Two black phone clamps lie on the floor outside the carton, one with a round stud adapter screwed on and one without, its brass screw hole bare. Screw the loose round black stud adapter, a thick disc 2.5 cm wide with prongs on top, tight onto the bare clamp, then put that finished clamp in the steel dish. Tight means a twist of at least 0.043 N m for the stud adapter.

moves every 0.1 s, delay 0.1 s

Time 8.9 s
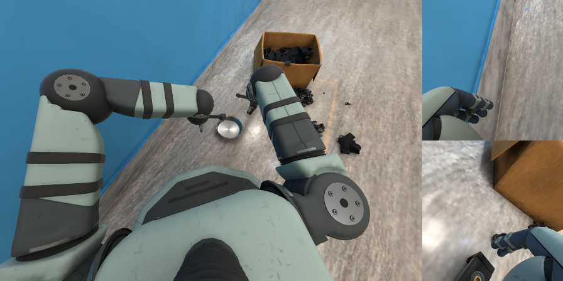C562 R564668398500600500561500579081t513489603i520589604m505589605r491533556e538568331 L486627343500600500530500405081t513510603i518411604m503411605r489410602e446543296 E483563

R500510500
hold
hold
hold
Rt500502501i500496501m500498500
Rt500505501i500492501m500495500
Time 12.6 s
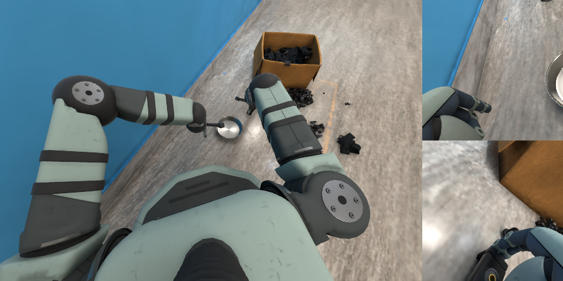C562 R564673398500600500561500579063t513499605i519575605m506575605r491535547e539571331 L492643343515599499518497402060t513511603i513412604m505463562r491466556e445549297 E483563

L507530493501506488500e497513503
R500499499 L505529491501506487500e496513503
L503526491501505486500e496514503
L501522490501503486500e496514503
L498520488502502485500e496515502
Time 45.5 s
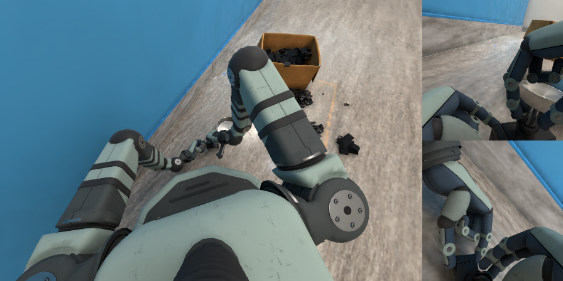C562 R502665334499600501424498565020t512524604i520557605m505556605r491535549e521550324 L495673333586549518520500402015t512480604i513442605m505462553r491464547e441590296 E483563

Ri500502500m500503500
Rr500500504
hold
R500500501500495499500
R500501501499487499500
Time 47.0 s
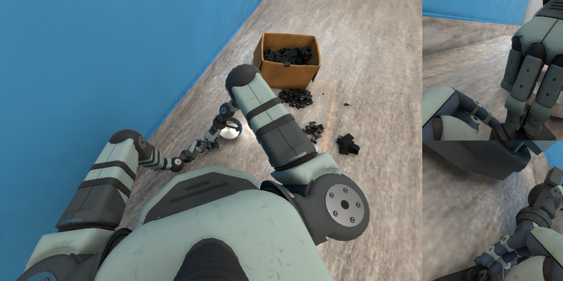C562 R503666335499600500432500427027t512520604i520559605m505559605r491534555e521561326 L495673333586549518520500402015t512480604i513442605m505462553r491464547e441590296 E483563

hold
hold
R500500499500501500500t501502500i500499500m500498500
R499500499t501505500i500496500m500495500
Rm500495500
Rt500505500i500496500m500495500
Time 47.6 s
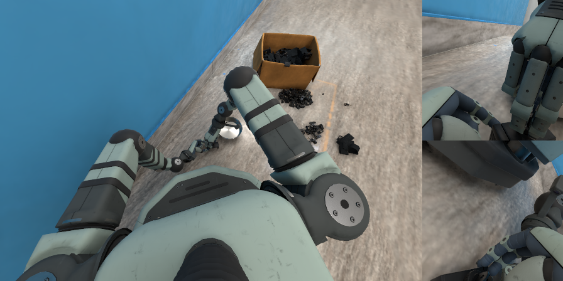C562 R503666334500600500435500424021t513522604i520556605m505556605r491534555e520562325 L495673333586549518520500402015t512480604i513442605m505462553r491464547e441590296 E483563

R500499500t500504500i500496500m500495500
Rt500504500i500496500m500495500
Rt500499500i500496500m500495500
Ri500496500m500499500
Ri500496500
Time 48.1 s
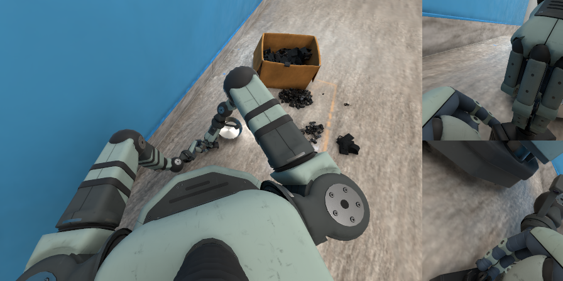C562 R502666334500600500434500424013t513525605i520551605m505550606r491534555e520562325 L495673333586549518520500402015t512480604i513442605m505462553r491464547e441590296 E483563

Ri500496500
hold
Rt500505499i500499499m500497499
R500499500500502500500t500506499i499499499m500496499r500500498
R500499500500515500500
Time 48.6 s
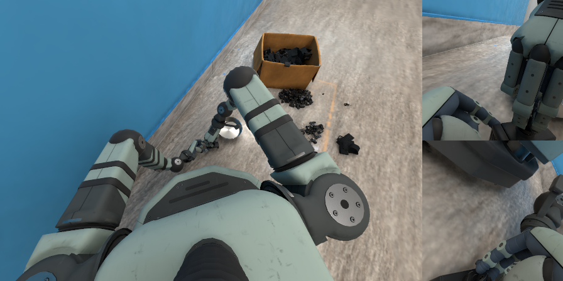C562 R502666334500600500434500425011t513525604i520548605m505550606r491534555e520562325 L495673333586549518520500402015t513480604i513442605m505462553r491464547e441590296 E483563

R500500500500528500500r500500498
R500500500500535500500i500498499r500500498e506490501
R500499500500536500500t500505499r500500498
R500499501500536500500m499496498r500500498
R500499501500536500500t500506499i500497500r500501498
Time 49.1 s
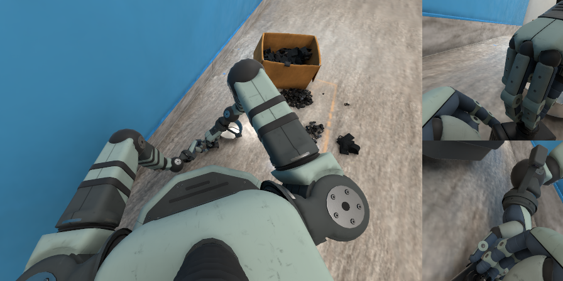C562 R502665335500600500405500468010t513526605i520548605m506549606r491534552e523556326 L495673333586548518520500402015t513480604i513442605m505462553r491464547e440590296 E483563

R500500500500536500500m500495498
R500499500501536500500
R500499500501536500500t500505498i499499499m500496498
R500499501500536500500
R500500500500536500500t500504499
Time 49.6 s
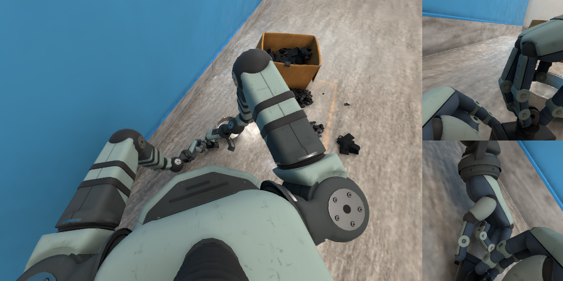C562 R502665335500600500405500532009t513526604i520547605m505549606r491535550e524551325 L495672333586548518520500402015t513480604i513442605m505462553r491464547e440590296 E483563

R500499500501533500500
R500498500501521500500i500499500
Rt499505499
R499499501500502500500
Rm500495498
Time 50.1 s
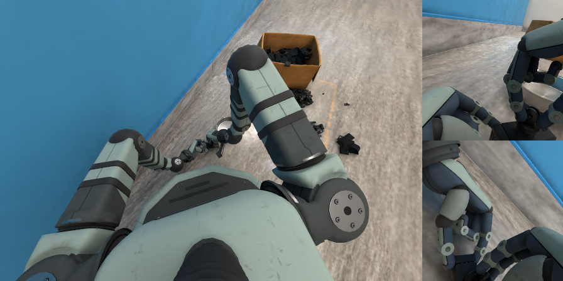C562 R502665335500600500424500565009t513526605i520547605m505549605r491535550e520549323 L495672333586548518520500402015t513480604i513442605m505462553r491464547e441590297 E483563

R500499500
Rt500504499m500496499
Rt500501500m500499500
Rt500499500i500501500m499500500
Rm500501500
Rt500499500i500502500
Rt500499500m500501499
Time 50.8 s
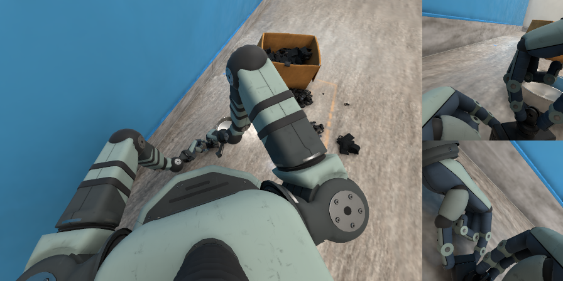C562 R502665335500600500425500566011t513525605i520548605m505551606r491535550e520549323 L495672333586549518520500402015t513480604i513442605m505462553r491464547e441590297 E483563

Rt500497500i500504500m500503499
Rt500494500i500510500m500508499r500499502
Ri500511500m500507500r500499503
Rt500498499i500507500r500499504
Ri500502500
Rr500500502
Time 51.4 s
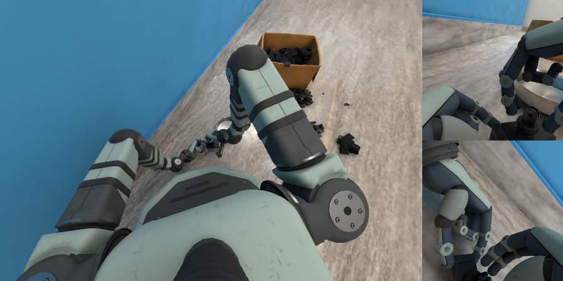C562 R502665335500600500425500566026t513520604i520559605m505558605r491534554e520549323 L495673333586549518520500402015t513480604i513442605m505462553r491464547e441590297 E483563

R500500500500499500500t499500500
R500500499500493500500
R501500499500485500500
R501500499500471500500
R501500499500458500500
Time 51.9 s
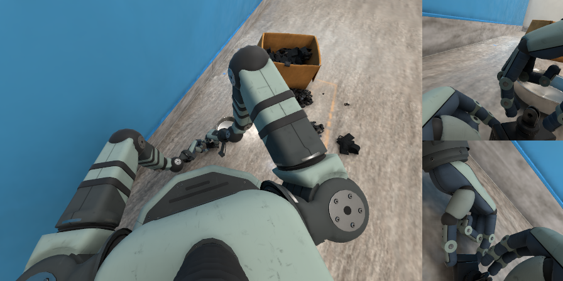C562 R502665335500600500412500547026t512520604i520558605m505558605r491534555e523551325 L495673333586549518520500402015t513480604i513442605m505462553r491464547e440590297 E483563

R500499500500451500500 Lt501476492
R500499500500449500500
R501500500500449500500
R501500499500449500500
R500499499500450500500
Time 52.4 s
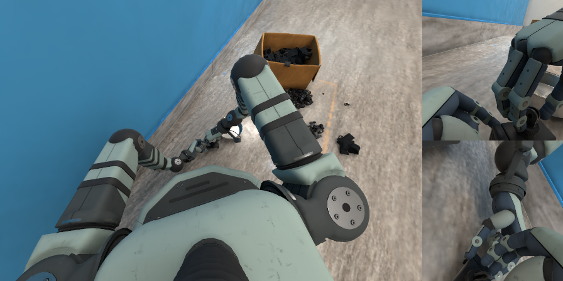C562 R503665335500600500405500469026t512520604i520558605m505558605r491534555e524555326 L495672333586549518520500402015t512480604i513442605m505462553r491464547e440590297 E483563

R500499500500454500500
R501500500499470500500
hold
hold
hold
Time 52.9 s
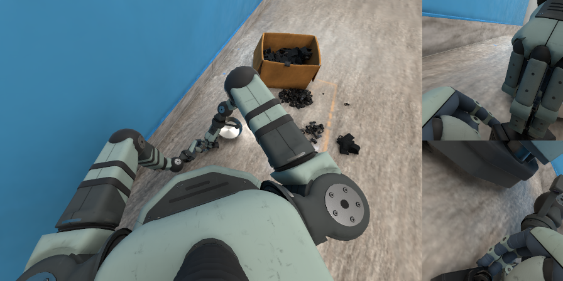C562 R503665335500600500435499424026t512520604i520558605m505558605r491534555e521562326 L495672333586549518520500402015t512480604i513442605m505462553r491464547e440590296 E483563

Rm500498500
Rt500504501i500497501m500495500
Rm500495500
Rt500504500i500496500m500495500
Rt500506500i500494500m500495500
Rt500506500i500494500m500495500
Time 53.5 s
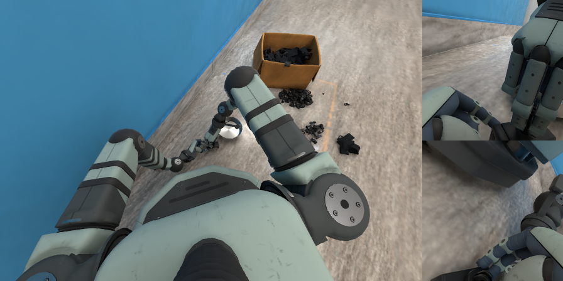C562 R503665335500600500434499425015t512525605i520554605m505552605r491534555e521562326 L495672333586549518520500402015t512480604i513442605m505462553r491464547e440590296 E483563

Rt500505500i500494500m500495500
Rt500506500i500494500m500495500
Rt500506500
R500499500t500503499i500498499m500498499
Rt501507497i499496498m500496498r500500499
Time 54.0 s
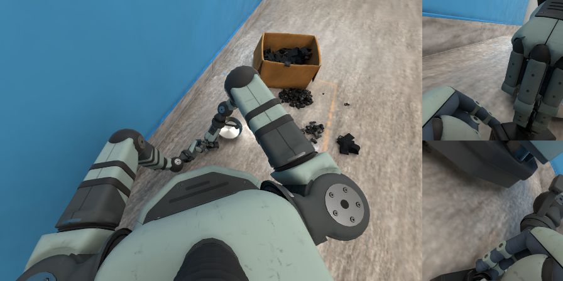C562 R503665335500600500434499425006t513530606i520549606m505548606r491534555e521562326 L495672333586549518520500402015t512480604i513442605m505462553r491464547e440590297 E483563

Rt501511495i498494497m500494496r500500497
Rt501512495
R500499500501501500500
R500499500501505500500t501511496m499493497r500500498
R500499500500517500500r500500498
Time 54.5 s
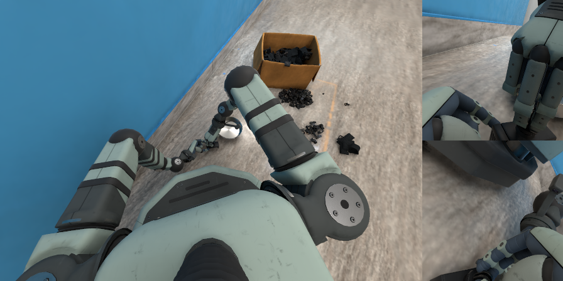C562 R503665335500600500433500426005t513531604i520548605m506548606r491534552e521562326 L495672333586548518521500402015t512480604i513442605m505462553r491464547e441590296 E483563

R500499500500528500500r500500498e504492501
R500499500500534500500r500501498
R500499500500535499500
R500499500500536500500r500501498
R500499500500536500500
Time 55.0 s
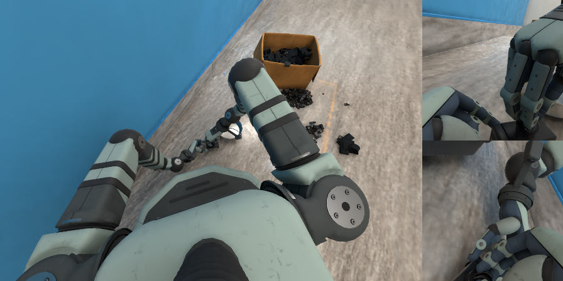C562 R502666335500600500403500476005t512531604i519548605m505548606r491535549e523556326 L495673333586548518521500402015t512480604i513442605m505462553r491464547e441590296 E483563

R500499500500535500500
R500499500501535500500m500493496r500501499
R500499500501535500500
R500499500500535500500
R500499500500535500500
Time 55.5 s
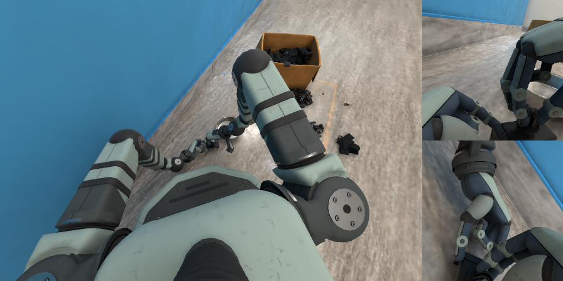C562 R502666335500600500408500539005t512531604i519548605m506549606r491536547e524552325 L495673333586548518520500402015t512480604i513442605m505462553r491464547e441590296 E483563

R500499500500533499500
R500498500500521500500
R500498500501508500500
hold
R500499500500500500500
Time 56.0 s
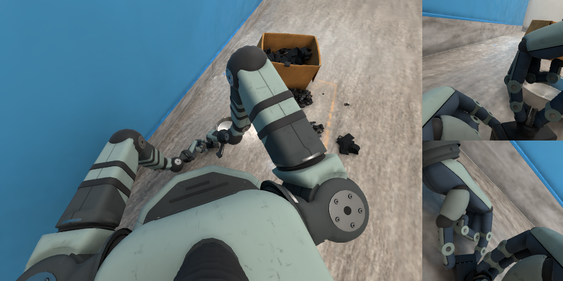C562 R502665335500600501424499565005t512531604i519548605m506549605r491536547e520549323 L495673333586548518520500402015t512479604i513442605m505462553r491464547e441590296 E483563

Rt502508498i500496499m499494497
Rt501503499i500499499m500498499
Rt500499500i500501500m500501500
hold
Rt500499500i499501500m500501500
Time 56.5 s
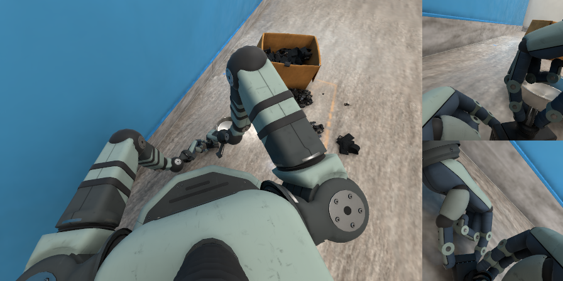C562 R502665335500600500424500566008t512529604i520549605m506550606r491536547e520549323 L495673333586549518520500402015t512480604i513442605m505462553r491464547e441590296 E483563

Rm500501500
Rt500497500i500503500m500503500
Rt500494500i500506500m500507500r500499502
Rt500492500i501508500m500508500r500498505
Rr500498506
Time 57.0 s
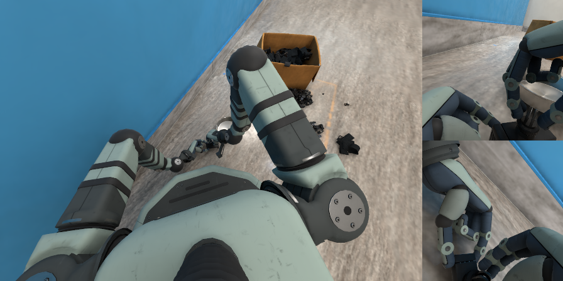C562 R502665335500600500424500566016t512525604i519554605m506554606r491535548e521549323 L495673333586549518521500402015t512479604i513442605m505462553r491464547e440590296 E483563

hold
Rm499501500r500500503
R500500500500499500500r500500502
R500500500500493500500
R500500500500485499500
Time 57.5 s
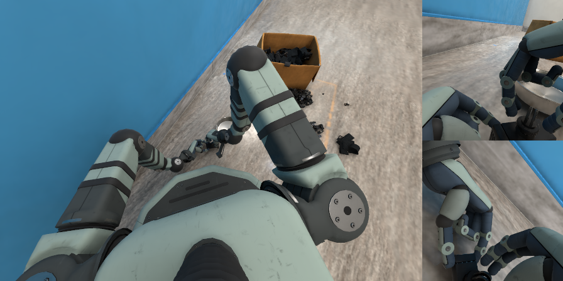C562 R502666335500600500423500564026t512521604i520558605m505559606r491534555e521549323 L495673333586549518521500402015t512479604i513442605m505462553r491464547e440590296 E483563

R500500500500471499500
R500500499500458500500
R501499500500451501500
R501499500500450501500
R500499500500450500500
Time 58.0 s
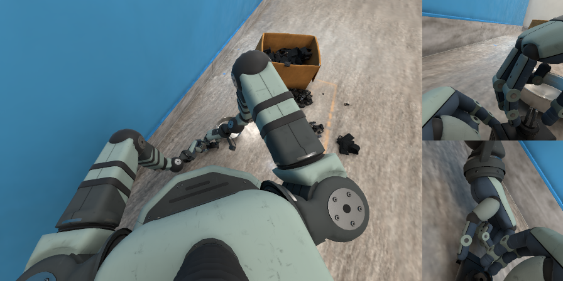C562 R502666335500600500400500496026t512520604i520558605m505559606r491534555e524554326 L495673333586549518520500402015t512479604i513442605m505462553r491464547e440590296 E483563

R500500499500449500500
R501500500500449500500
R501500500500453500500
R501499499500470499500
Lt503476492
